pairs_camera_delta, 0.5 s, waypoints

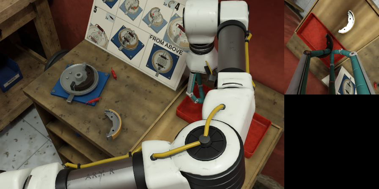R 181 13 920, 17 64 75, -92 -17 36, 3, tips 0 -11 200, 4 5 199, -5 5 199. Base. Camera 858, 0 -59 -81

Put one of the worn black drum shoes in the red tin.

position x=+96 y=+51 z=-8 rotation rx=+0.1 ry=-1.2 rz=-2.5 grip=-3 thumb thumb_x=+0 thumb_y=+13 thumb_z=-5 index index_x=-11 index_y=-9 index_z=-5 middle middle_x=+11 middle_y=-8 middle_z=-5 | base forward=+0 left=-1 turn_left=+0.0
